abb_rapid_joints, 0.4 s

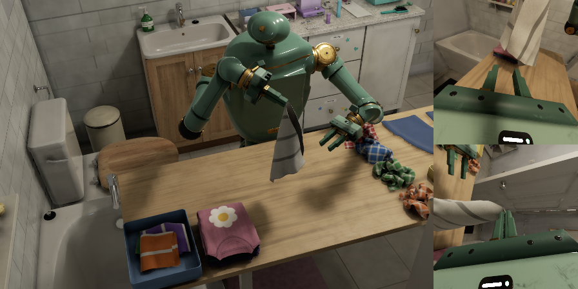R joints 91 33 -26 109 104 -100 -42, 563 -125 456, 65 66 -37, 27 26 93, 2. L joints 57 29 -29 107 103 -70 -8, 566 44 236, 32 -90 -29, -95 -32 -6, 32. Torso joints 239. Base. Camera 1690 -587 1243, -77 16 -62, 26 96 -7
T_ROB_R: MoveAbsJ [90.8,33.4,-26.1,109.1,104.1,-100.3,-42.2], vmax, fine, tool0;
T_ROB_R: g_MoveTo 1.5;
T_ROB_L: MoveAbsJ [57.0,29.2,-29.4,107.4,103.0,-70.1,-8.3], vmax, fine, tool0;
T_ROB_L: g_MoveTo 31.9;
Set_torso [238.8];
Set_base [0.0,0.0,0.0];

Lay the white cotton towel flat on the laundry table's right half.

T_ROB_R: g_MoveTo 2.9;
T_ROB_L: MoveAbsJ [64.5,19.6,-30.1,87.1,116.5,-76.6,-27.9], vmax, fine, tool0;
Set_base [0.1,0.0,0.0];
